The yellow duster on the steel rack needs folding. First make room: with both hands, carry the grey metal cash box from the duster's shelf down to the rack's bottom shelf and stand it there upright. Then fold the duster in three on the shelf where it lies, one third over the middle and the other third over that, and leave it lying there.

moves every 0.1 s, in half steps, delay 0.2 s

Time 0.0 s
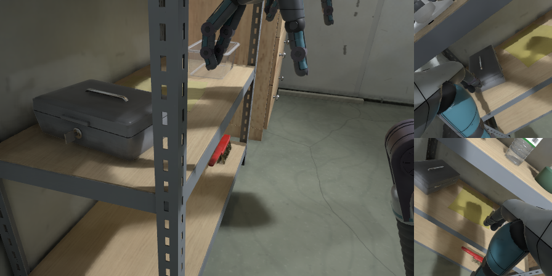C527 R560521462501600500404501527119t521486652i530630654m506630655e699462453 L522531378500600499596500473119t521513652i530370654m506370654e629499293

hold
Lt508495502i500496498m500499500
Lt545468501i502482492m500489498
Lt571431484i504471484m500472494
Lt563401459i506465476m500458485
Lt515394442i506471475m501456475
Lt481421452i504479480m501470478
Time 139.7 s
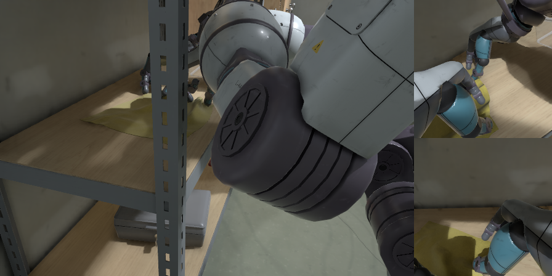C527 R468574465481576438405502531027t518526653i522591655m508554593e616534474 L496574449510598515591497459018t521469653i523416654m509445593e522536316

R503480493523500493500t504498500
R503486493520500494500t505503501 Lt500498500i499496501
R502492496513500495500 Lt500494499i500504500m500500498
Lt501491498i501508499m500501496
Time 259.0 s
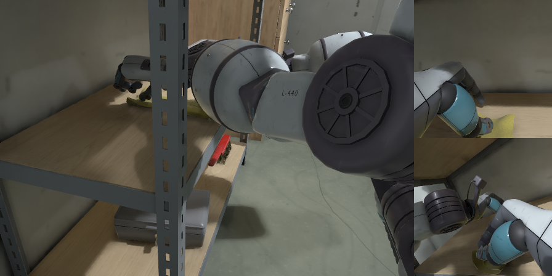C527 R508570430461543419409470527000t519548654i525567656m509556578e656520448 L453571447463575555591540507019t521470653i523415654m509446593e543527315

hold
Lt498500501
hold
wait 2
L498504499
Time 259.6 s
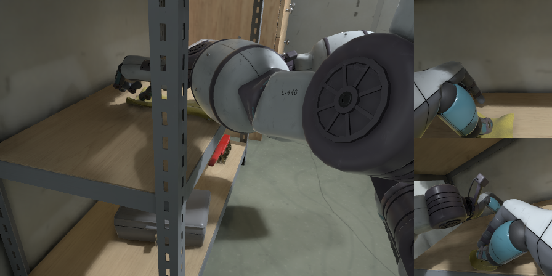C527 R508571431460547422409468527000t519548654i525567656m509556578e657520447 L453571447463575555591540507018t521469653i523415654m509446593e543527315

Lt499501500
hold
hold
Lt499502500
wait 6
Lt498502500
hold
hold
Lt498502501
hold
hold
hold
hold
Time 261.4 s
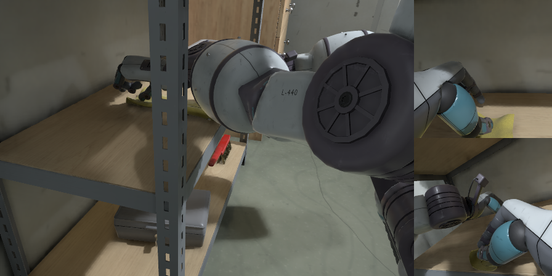C527 R508571431460547422409468527000t518549654i525567656m509556578e657520447 L453571447463575555591540507018t522469654i523415654m509446593e543527315

hold
L500502500
hold
L500504500t498502500
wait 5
Lt498503499
hold
hold
hold
hold
Lt498502501
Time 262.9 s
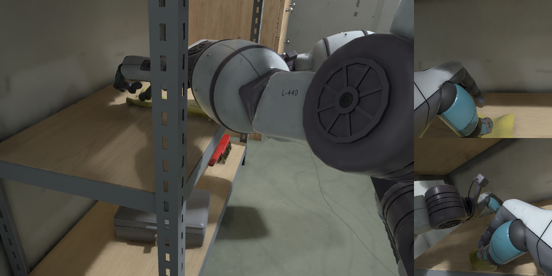C527 R508571431460547422409468527000t518549653i526567656m509556578e657520447 L453571447462575555591541507019t521469653i523415654m509446593e543527315

Rt505516495i502483494m500500501
Rt505507497i501492497m500499505
Rt504495499i499505499m500501508 L500504500
Rt504490500i498511499m500499511
Rt504489500i498512499m500500508
R500502500t501492501m500499506
Rt500497500i499503500
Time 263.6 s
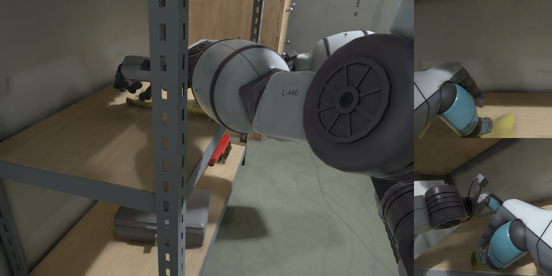C527 R508571431460547422409468527001t521543653i524573655m509555588e657520447 L453571447462575555591541507018t521469653i523415654m509446593e543527315

hold
R502500501t500501500i500499501
R503500499 Lt498503501
R505500498i500499500
R508500497
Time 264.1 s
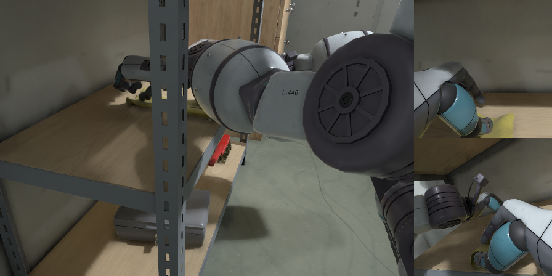C527 R509572431460547422409468527008t521538653i523578655m509555592e658520447 L453571447463575555591540507018t521469653i523415654m509446593e543527315

R513500500
R516500499
R519500498 L498502499
R521498497 Lt498504500
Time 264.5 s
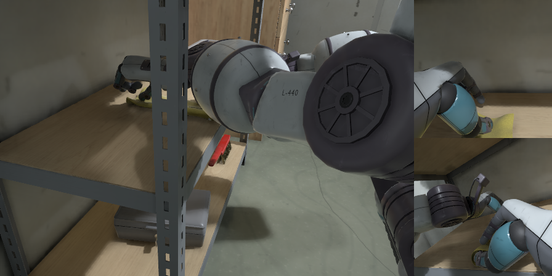C527 R510572430459547422409468527007t521539653i523577655m509555592e659519447 L453571447463575555591540507018t521469654i523415654m509446593e543527315

R521496499503500499500t500497500i500503500
R520492501505498498500t500494500i499506500 L500504500
R519484502511492496500
R515472505520486492500
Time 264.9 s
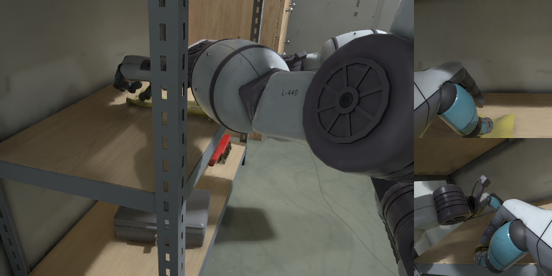C527 R515571430460548422409468527008t521538653i523578655m509555592e663518446 L453571447463575555591540507019t521470653i523415654m509446593e543527315

R512462508525482490500
R512458508528480489500
R513460506527482491500
R509470504521486493500
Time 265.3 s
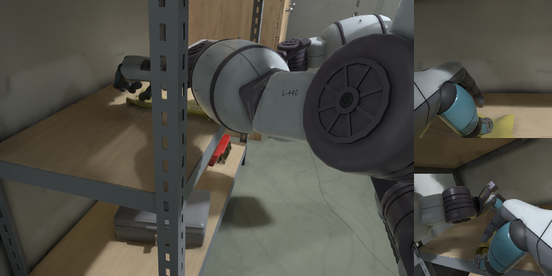C527 R518566431468559426406469516016t521533653i523583655m509555592e666510460 L453571447462575555591541507019t521470653i523415654m509446593e543527315

R507482503513490495500e492460558
R503492504
hold
hold
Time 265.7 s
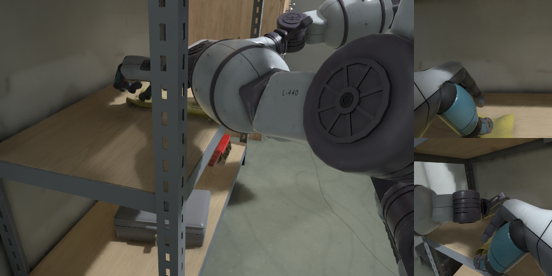C527 R521561433479572433404473501016t521533653i523583655m509555592e664499478 L453571447462575555591541507019t521470653i523415654m509446593e543527315

hold
R496500505 L500500500t499498500i500502500
R493502510 L500496500t500499500i500501500
R490504520498500499500 L500490500t501494499i501505499m500500498
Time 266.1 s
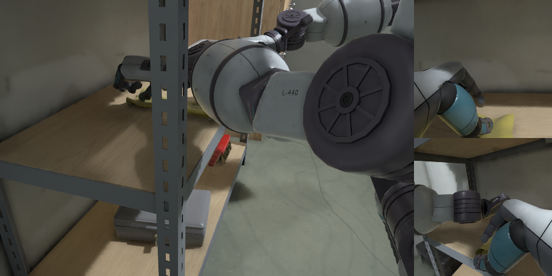C527 R521560433480572433404473500016t521533653i523583655m509555592e664498479 L453571447462575555591541507019t521470653i523415654m509446593e543527315

R489506528498502499500 L500482500t500498500i500501500m499500500
R486506533497504501500 L506478496499500502500t500497500i500502500
R485508535497502501500 L516476490496502503500t501493499i501506499m500500497e499502479
R484510537497502501500 L538478476492502507500t500501500i500500501m500500501e508506461
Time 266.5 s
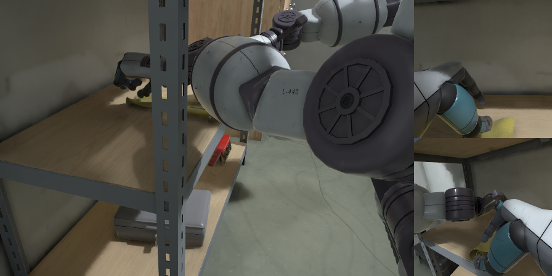C527 R519561437479571433404473502016t521533653i523583655m509555592e662499479 L453569447462575555591541507014t522466653i523418654m508446592e543527315

R481508540498504499500 L558476463489504513500t500497500i500502500m500499500e519510447
R483508540496504498500 L574478453487504514500t499504501i499497501m500500502e530510437
R482508542 L580478450484506515500e533510436
R485508535497502501500 L584480450484506515500m500500501e536508435
